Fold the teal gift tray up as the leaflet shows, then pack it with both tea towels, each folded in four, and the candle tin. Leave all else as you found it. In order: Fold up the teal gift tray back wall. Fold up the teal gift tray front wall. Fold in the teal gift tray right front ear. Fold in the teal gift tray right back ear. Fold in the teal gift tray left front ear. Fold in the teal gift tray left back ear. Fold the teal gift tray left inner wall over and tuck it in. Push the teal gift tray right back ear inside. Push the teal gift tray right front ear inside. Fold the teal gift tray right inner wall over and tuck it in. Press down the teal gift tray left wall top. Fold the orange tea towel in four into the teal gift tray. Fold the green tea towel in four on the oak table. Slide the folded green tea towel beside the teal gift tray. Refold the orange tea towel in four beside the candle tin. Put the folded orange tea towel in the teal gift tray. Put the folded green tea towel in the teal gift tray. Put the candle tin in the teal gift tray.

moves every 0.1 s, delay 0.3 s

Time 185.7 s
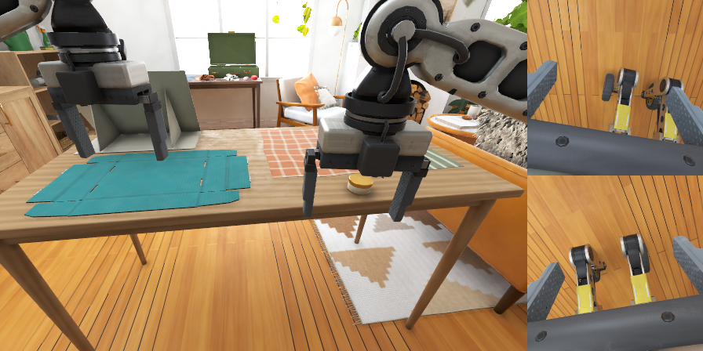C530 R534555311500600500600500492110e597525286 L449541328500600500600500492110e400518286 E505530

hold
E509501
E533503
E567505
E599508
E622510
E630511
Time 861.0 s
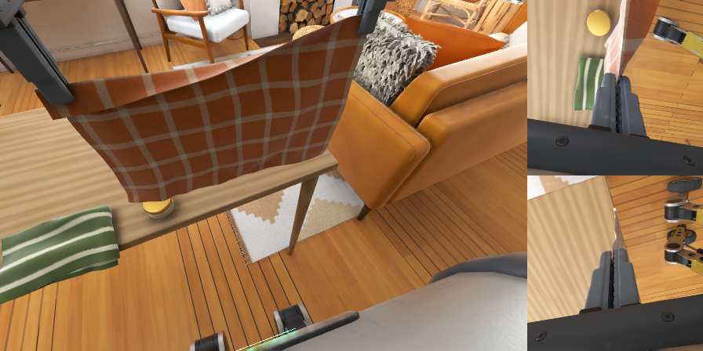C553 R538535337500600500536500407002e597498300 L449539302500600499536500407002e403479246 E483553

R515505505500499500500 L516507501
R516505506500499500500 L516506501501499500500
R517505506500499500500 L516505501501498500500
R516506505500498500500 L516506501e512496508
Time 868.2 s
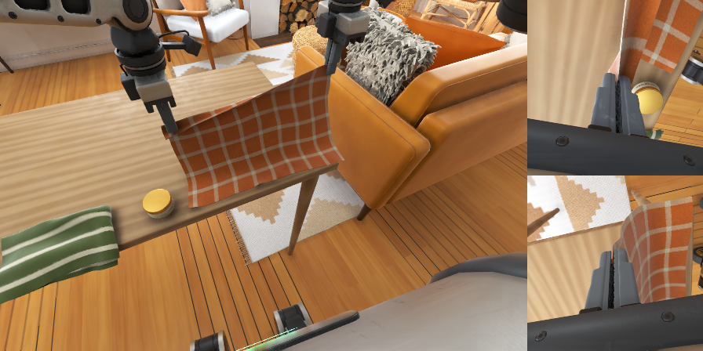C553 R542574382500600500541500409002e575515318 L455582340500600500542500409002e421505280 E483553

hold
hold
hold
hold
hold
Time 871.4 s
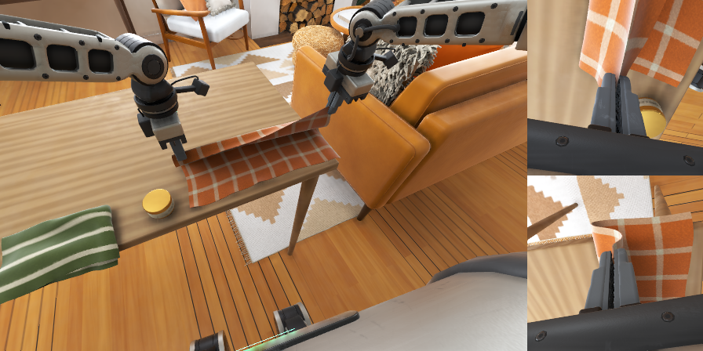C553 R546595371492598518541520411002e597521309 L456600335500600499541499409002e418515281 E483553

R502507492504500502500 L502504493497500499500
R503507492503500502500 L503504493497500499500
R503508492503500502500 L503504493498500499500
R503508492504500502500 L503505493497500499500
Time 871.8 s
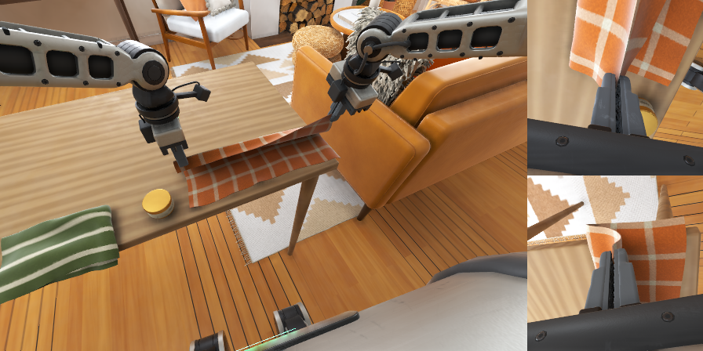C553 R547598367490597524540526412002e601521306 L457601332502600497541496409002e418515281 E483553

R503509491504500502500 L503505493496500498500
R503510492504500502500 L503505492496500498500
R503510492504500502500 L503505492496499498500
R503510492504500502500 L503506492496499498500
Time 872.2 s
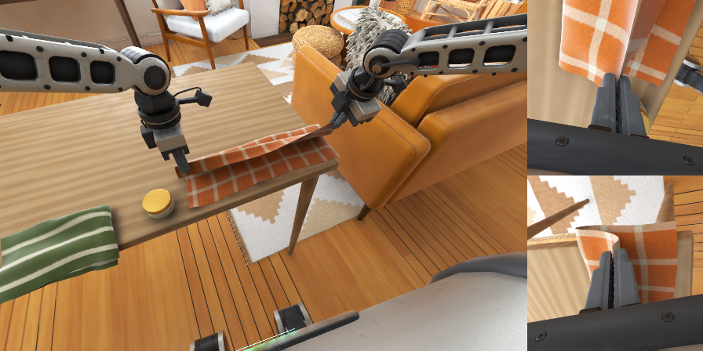C553 R549601364487595529539532414002e605523302 L458603329503600492541492409002e417517281 E483553

R503509493504500502500 L502505493496500498500
R501505495503500501500 L501503496497500499500
R501502498
hold
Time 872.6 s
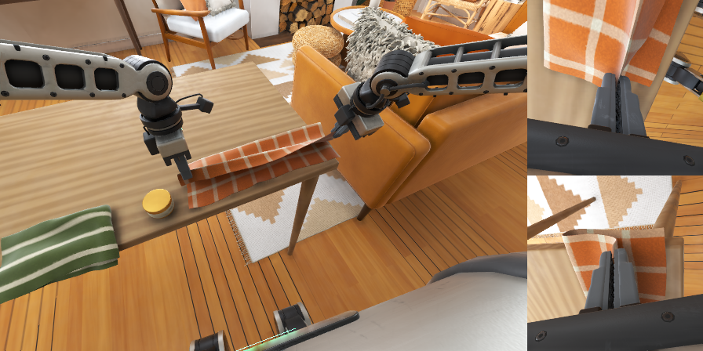C553 R550605360484592535538538416002e609525299 L460605325506599486541485410002e417519281 E483553

hold
hold
hold
R500502499501500500500 L501502499497500499500e504501502
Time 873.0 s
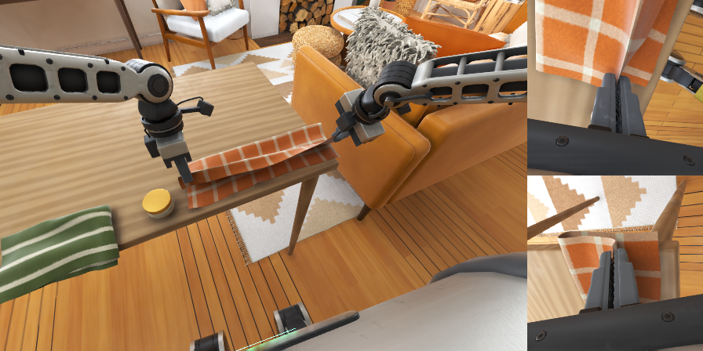C553 R550607359483591537538541417002e611526297 L460606324507598484541482411002e417520281 E483553

R500503497502500501500 L501504497494500497500
R501504496502500501500 L501505497493500497500
R501504497502500501500 L501504498494500497500
R501504497502500501500 L501505497494500497500
R501504497502500501500 L501505497493500497500
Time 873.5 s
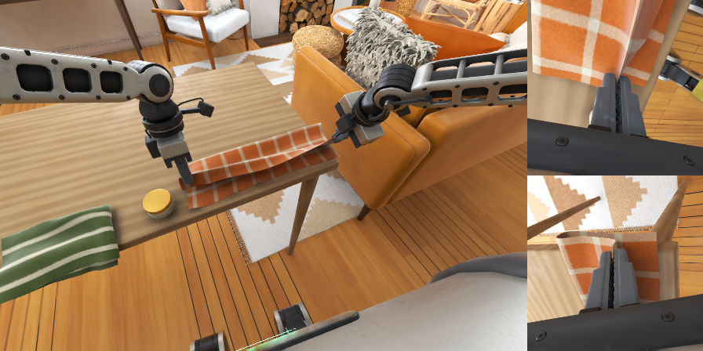C553 R550608358483591538538542417002e611527297 L460607324509597480541478411002e418521282 E483553

R501504497503500501500 L501504497493500497500
R501504497503500501500 L501504498496500498500
R501503497502500502500 L500506500501500500500
R501503497502500501500 L499507501505500502500
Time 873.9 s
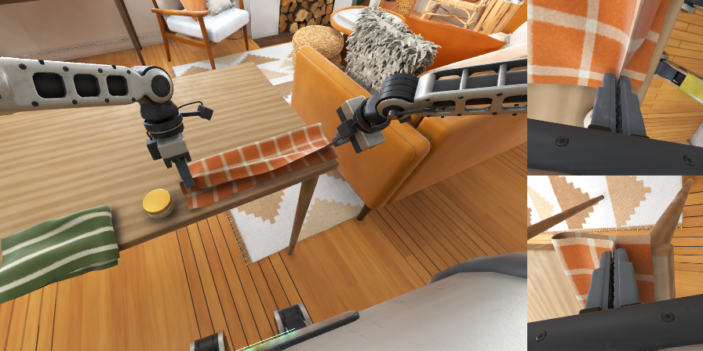C553 R551609357482589541537545419002e612528295 L460609323513595470540467414002e419526283 E483553

R500504497502500501500 L499506502506500503500
R500504498502500501500 L499505502507500503500
L499504502508500504500
R501501499 L499503501509500504500e498488499
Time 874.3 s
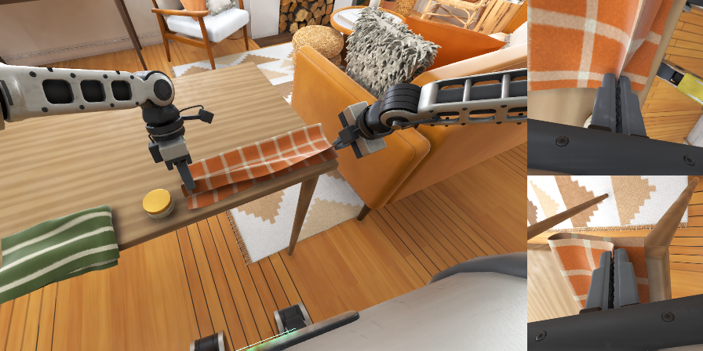C553 R551611356480588544536548420002e614529294 L461612322514594470539467414002e419528283 E483553

L499503500509500504500
R501501499 L499502500509500504500e494495497
L500502501509500504500
L500502501509500504500
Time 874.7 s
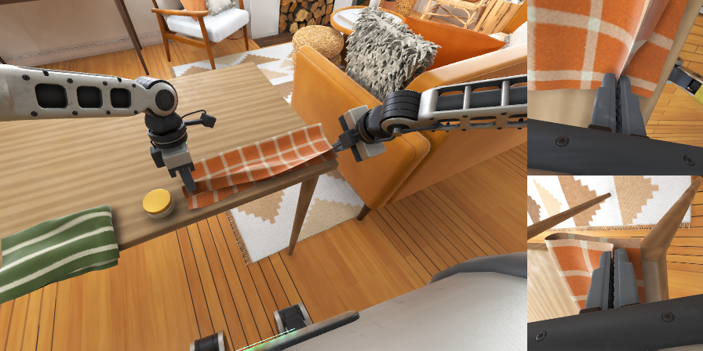C553 R551612355479587546536550421002e614530293 L460614323508598481541480411002e418525282 E483553

R500500500 L500502501508500504500e498497499
L500502500505500503500
L500502500503500501500e497504499
L500502500e497505499
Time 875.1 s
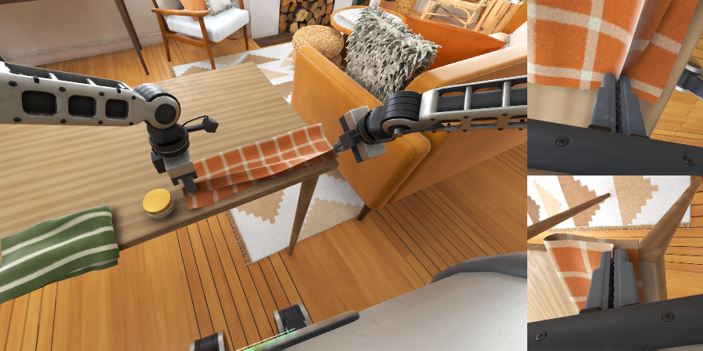C553 R552612355479587546536550421002e614530293 L460614323502600495541494409002e417522281 E483553

Le497505499
L500501500
hold
L500501500
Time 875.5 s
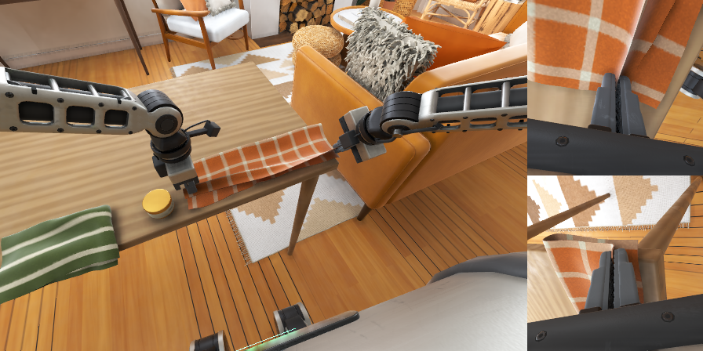C553 R552613355479587545536550421002e614530293 L460615323500600500542500409002e415523281 E483553

L500501500
L500502500
hold
L500501501
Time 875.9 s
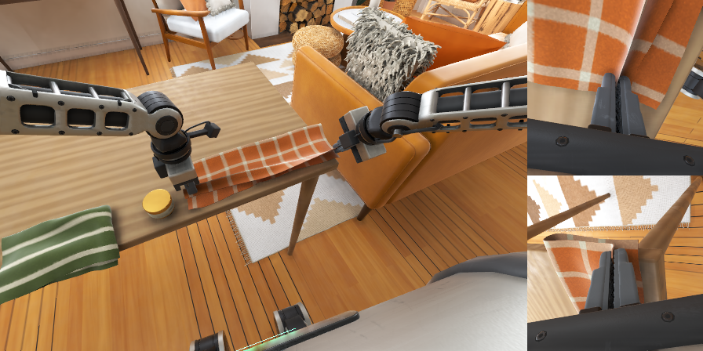C553 R552613355479587546536550421002e614530293 L460616323500600500542500409002e415524281 E483553

L500500500
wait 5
R500500500500500500514 L501501499499500500514
R500499500500500500528 L501501498499500500512
R501499499 L502500497
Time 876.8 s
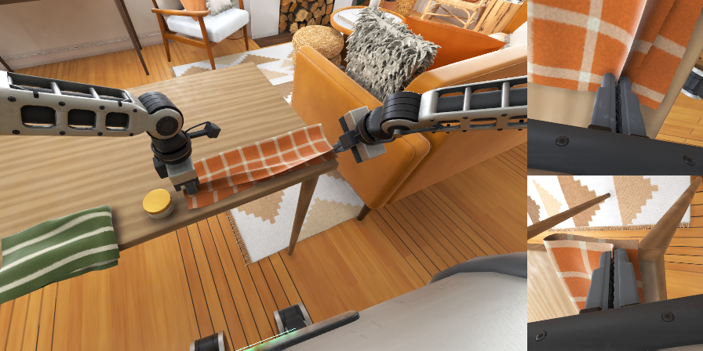C553 R552613355479587546536550421002e614530293 L460616323500600500541500409002e415524281 E483553

R502498498 L502500497500500500506
R504495495 L502501497
R507491492 L501501497500500500512
R511487488498500499500 L501500496
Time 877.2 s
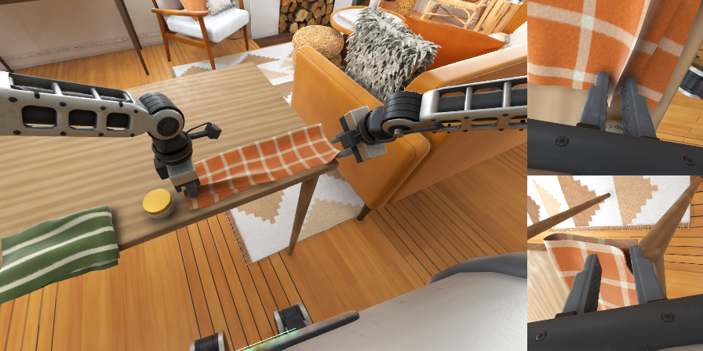C553 R552612354479587546536550421030e614530293 L461616322500600499542499409014e415524281 E483553

R515483487496501498510 L501500496500500500506
R517478491492504498500 L502500497
R518475496488508499500 L502500497500500500505
R512483500489508501500 L501501497
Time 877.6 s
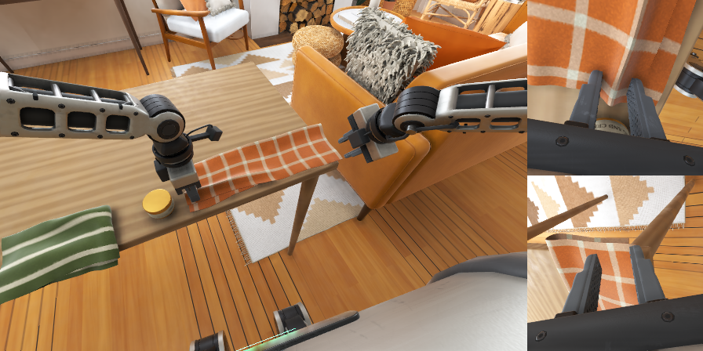C553 R556608350480588544536548420033e618529287 L461616321500600499542499409032e415524281 E483553

R506493502492507503506 L501501497500500500504
R504498505492509504500 L501500498
R505498506490512505504 L501500498
R505497506489513506500
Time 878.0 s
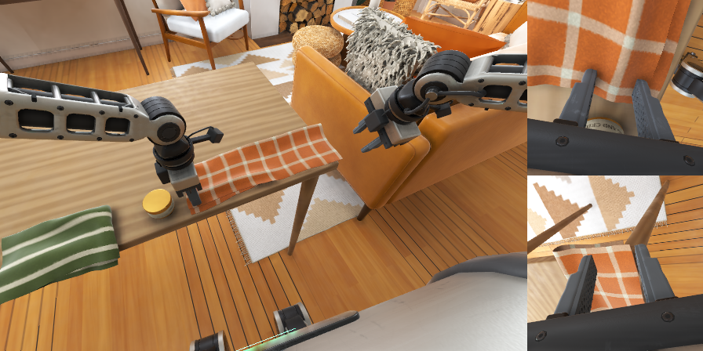C553 R562600349484593533527536411046e621528283 L462616320500600499541500409041e415523281 E483553

R505496507489513507503
R505497507489513507500
R505497506489513506504
R504497506489513506500
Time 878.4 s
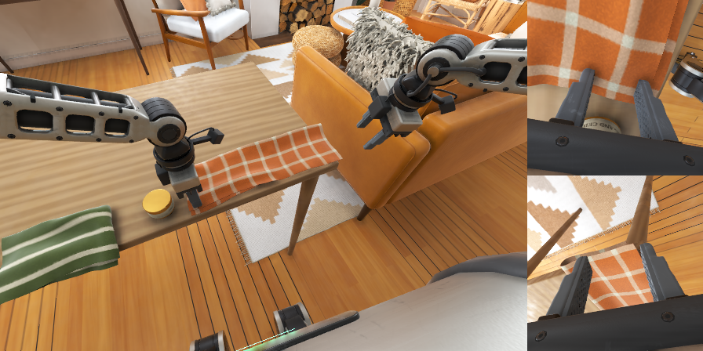C553 R564598351481596522509524403053e619527285 L462616319500600500541500409041e414523280 E483553

R504497507490513506503
R503497508490513506500
R502498507489513506500
R498501507488513505500
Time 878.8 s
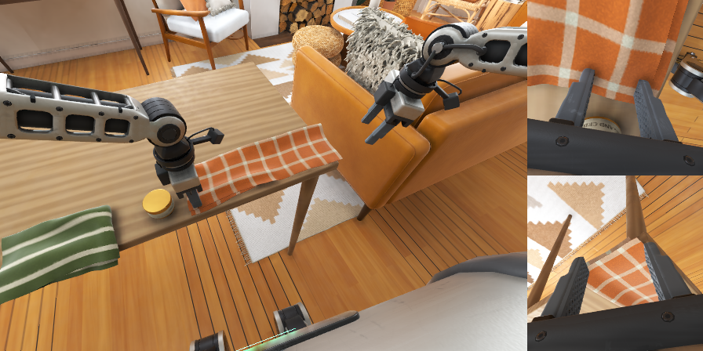C553 R566597354474596510487507401060e617526289 L462616319500600500541500409041e415523280 E483553

R496504507488513504500
R494505507488512504500
R494505507488512504500
R494505506487512503500
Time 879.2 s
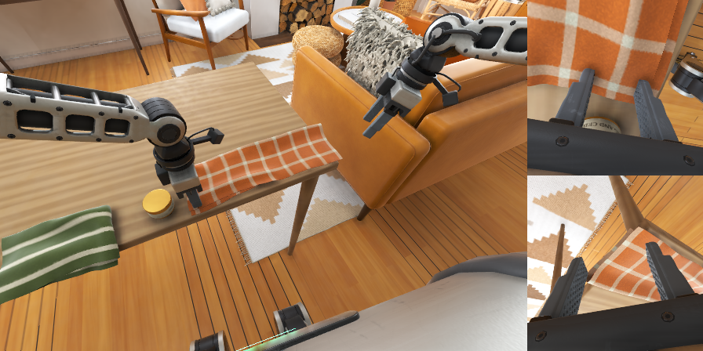C553 R566597357467594499468488406060e614526293 L462616319500600499541500409041e414523280 E483553

R493504507487512503500
R493504507488513504500
R494504507488513504500
R494505508488512504500
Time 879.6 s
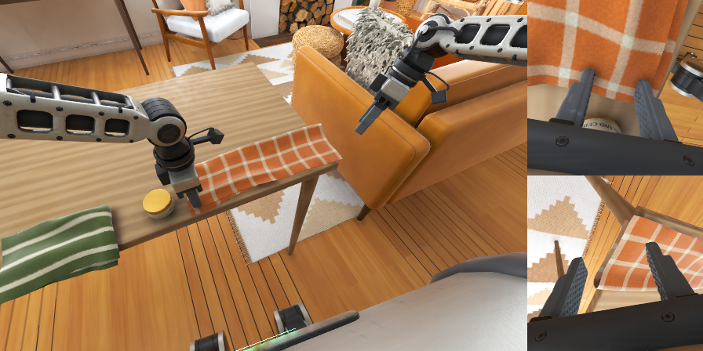C553 R563599360461591488453469417060e608527300 L462616319500600499541500409041e414523280 E483553

R493505508488512503500
R493505507488512503500
R493504508488513504500
R493504508487513504500
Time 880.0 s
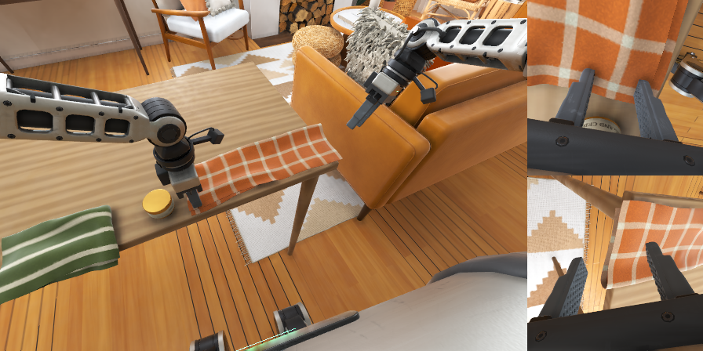C553 R560601363453586479441452435060e600530307 L462616319500600499541500409041e415523280 E483553

R493504508488512503500
R494504507490509503500
R496503505493507502500
R498501502497504501500
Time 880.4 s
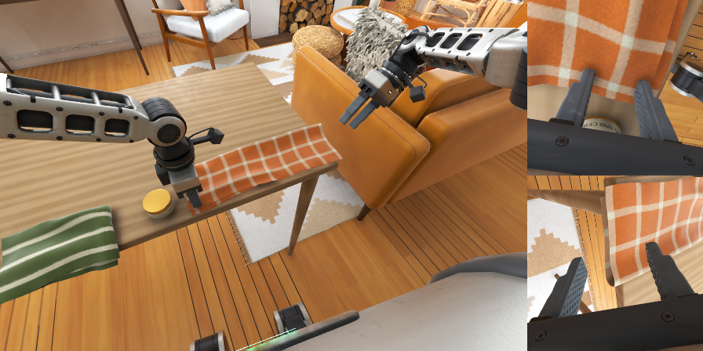C553 R557602367444578474434438458060e592536312 L462616319500600499541500409041e415523280 E483553

hold
R501500500500500500500
hold
hold
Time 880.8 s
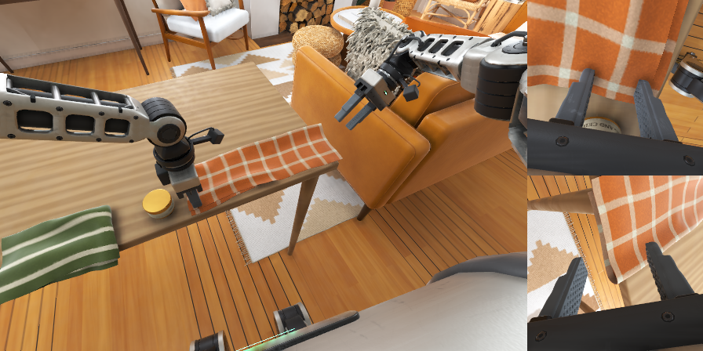C553 R556603368439574472432433469060e585541315 L462616319500600499541500409041e415523280 E483553

hold
R498502499
R497503498500500501500
R497504497
R497504498499500501505
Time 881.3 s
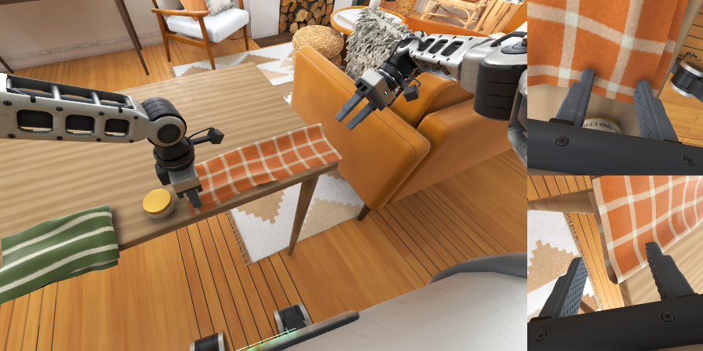C553 R556603368439574472432433469060e584541315 L462616319500600499541500409041e414523280 E483553

R497504498499500501500
R496504498499500502497
R497504497
R496504497500500501500
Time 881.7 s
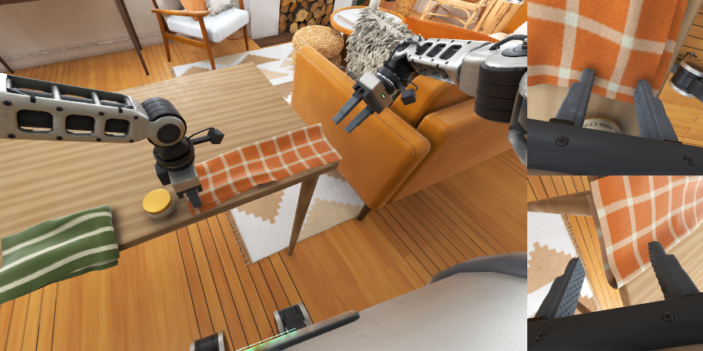C553 R554605367438573471433432470065e585541315 L462616319500600499541500409041e414523280 E483553

R497504498500500501500
R497504498499500501500
R496504498499500501500
R496504497499500501504
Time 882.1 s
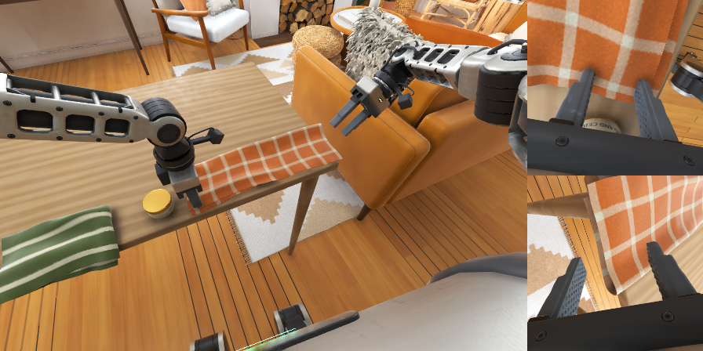C553 R553607366437572471435430470062e585542314 L462616319500600499541500409041e414523280 E483553

R497504497500500501500
R497504498500500501497
R497503498500500501500
R496503498499500502500
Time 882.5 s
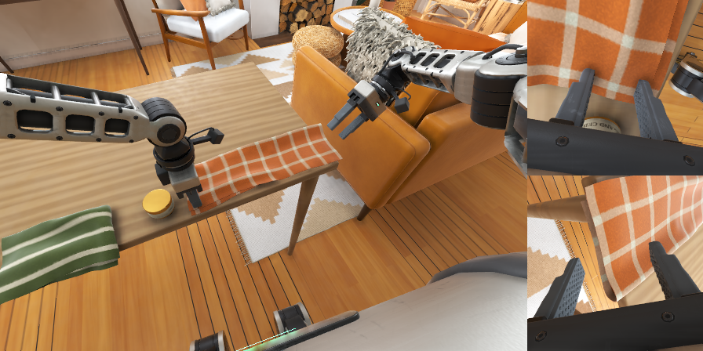C553 R551609365436570470436429471066e585544314 L462616319500600499541500409041e415523280 E483553

R497504498
R496504498
R497503498500500501500
R497504498
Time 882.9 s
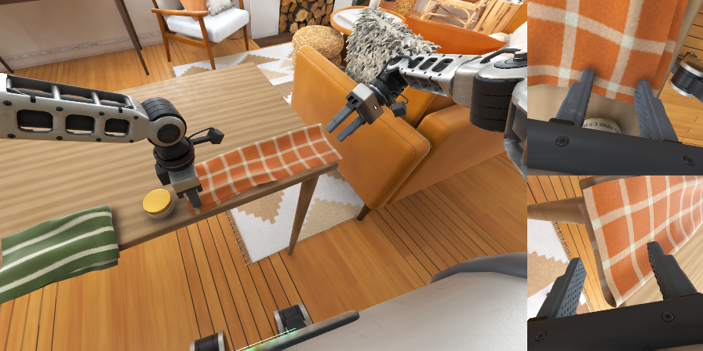C553 R550610364434569470437427472063e585545314 L462616319500600499541500409041e414523281 E483553

R496505498499500501504
R496504497499500502500
R497504498500500501497
R497504498
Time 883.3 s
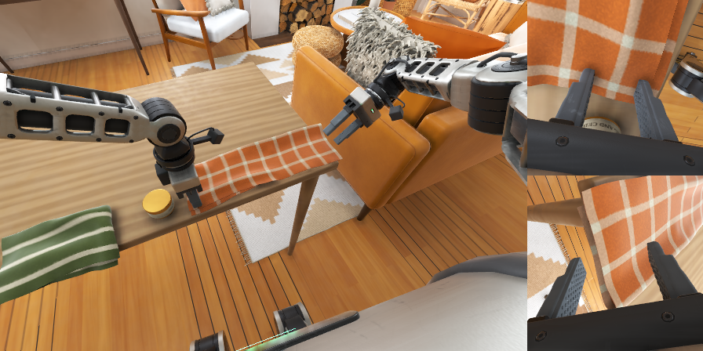C553 R549612363433568470438427472063e585546314 L462616319500600499541500409041e414523280 E483553

R496505498
R497505499
R497504499
R496504499
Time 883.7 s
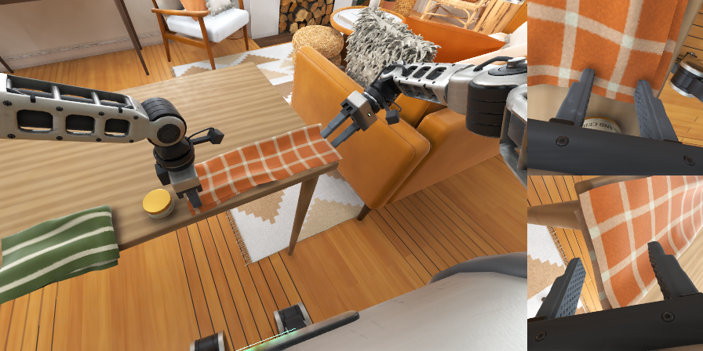C553 R547614362432567469439426472064e585547313 L462616319500600499541500409041e415523280 E483553

R496505498
R496505498
R497504498
R497504499
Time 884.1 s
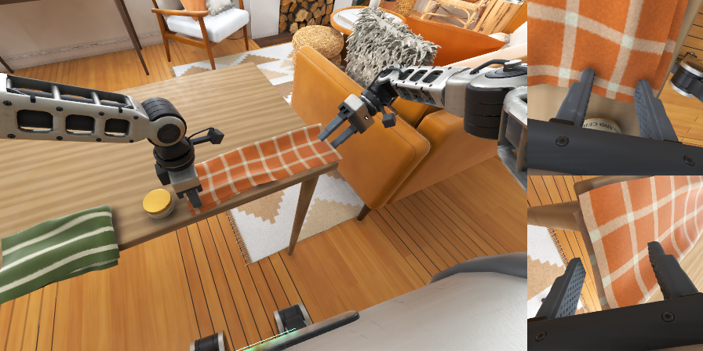C553 R545616362432567469439426472064e584548313 L462616319500600499541500409041e414523280 E483553

R497504499
R496504499
R496504498
R496504498
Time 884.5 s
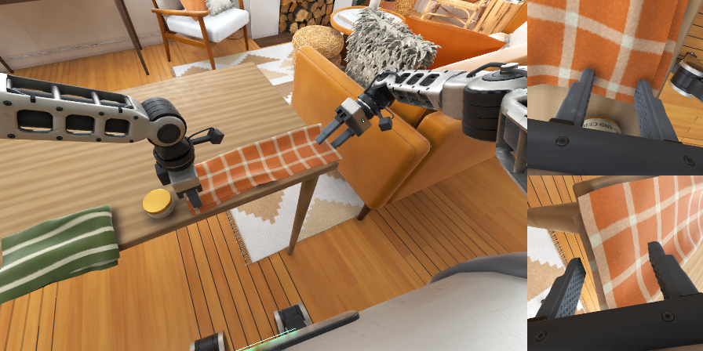C553 R544618361433567469439426472064e584549313 L462616319500600499541500409041e414523280 E483553

R497504499
R497504499
hold
hold
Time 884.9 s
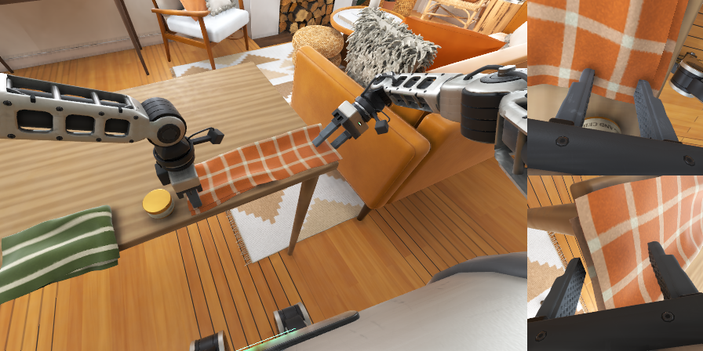C553 R542619360433567469439426472064e584549313 L462616319500600499541500409041e414523280 E483553

R501499500500500500493e499496502
R502498500500500500486
R502497501
R503497502500500500493
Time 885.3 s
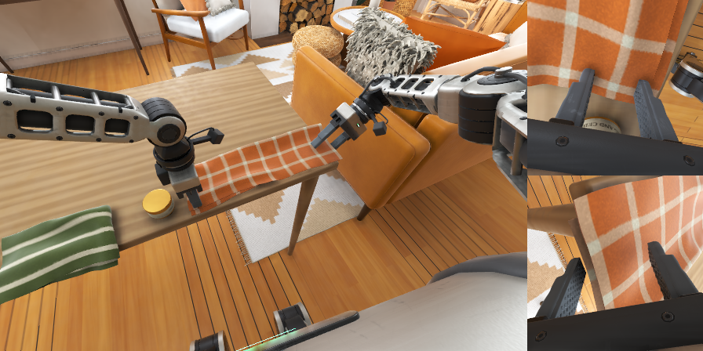C553 R542620360432567469439426472064e584550313 L462616319500600499541500409041e414523280 E483553

R503497502
R502496501500500500493
R503497501
R502497501500500500494
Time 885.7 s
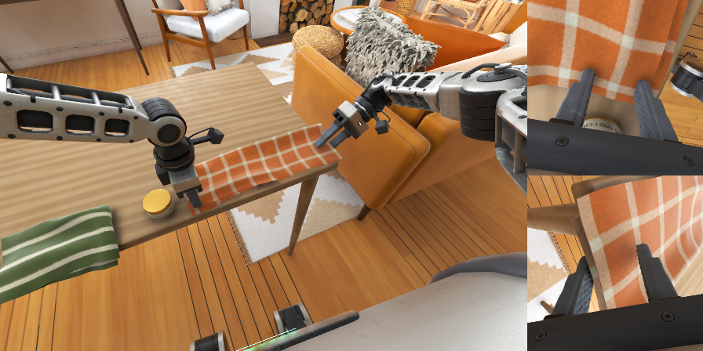C553 R543619361432567469439426472043e583549314 L462616319500600499541500409041e414523280 E483553

R502498501
R502498501500500500494
R502497501
R502497501500500500494
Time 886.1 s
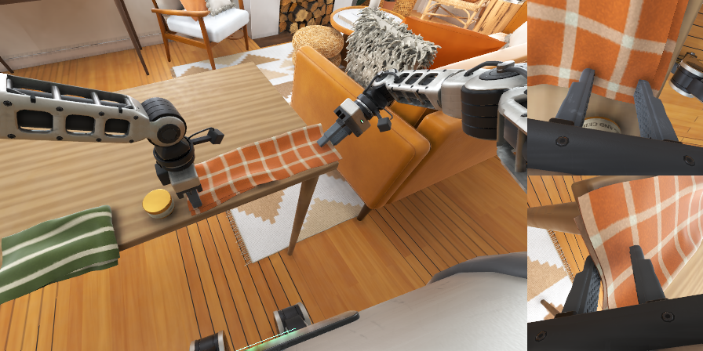C553 R544618361433567469439426472030e584548314 L462616319500600499541500409041e414523280 E483553

R502498501
R502497501500500500494
R501497501
R502497501500500500496
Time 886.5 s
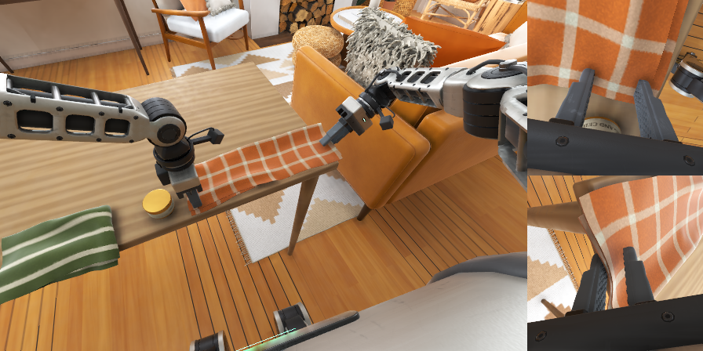C553 R545617361433567469439426472018e584548314 L462616319500600499541500409041e414523280 E483553

R502498501
R502498501500500500495
R502498501
R503499501
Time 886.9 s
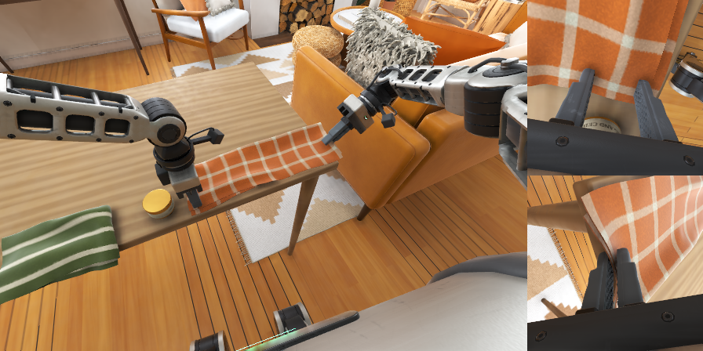C553 R546615362433567469439426472006e584547314 L462616319500600499541500409041e415523280 E483553

hold
R501499500
hold
R500500500
